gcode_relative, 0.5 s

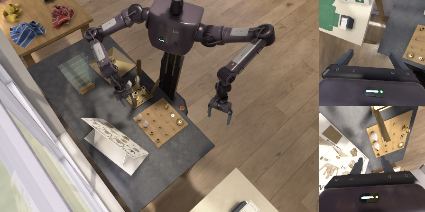R 470 -128 255, 11 39 -91, -73 65 19, 53. L 450 425 397, 41 22 -88, -27 -90 -35, 110. Base. Camera 1204 238 1725, -47 -10 -88, -33 94 7

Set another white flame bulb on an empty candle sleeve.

T1 G91 G1 X3.3 Y51.1 Z-41.9 A-5.9 B0.4 C12.2 S53.2
T2 G91 G1 X0.1 Y0.1 Z-0.1
